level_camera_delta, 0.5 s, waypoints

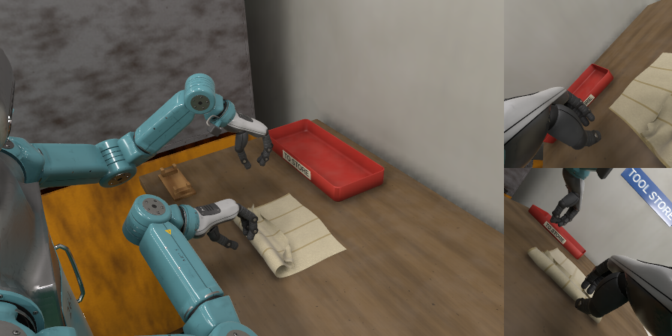R -79 608 719, 35 92 19, 79 -40 47, 20, tips 15 30 124, 21 65 125, 4 64 125. L -44 570 952, 0 100 0, -93 -1 -36, 20, tips 15 -29 125, 21 -64 125, 4 -64 125. Base. Camera 1547, -5 52 85, 100 9 0

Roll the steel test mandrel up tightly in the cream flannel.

R481500501505509493501t500500500i500501500m500501500 L505497510501491500500i500499500 B500500500
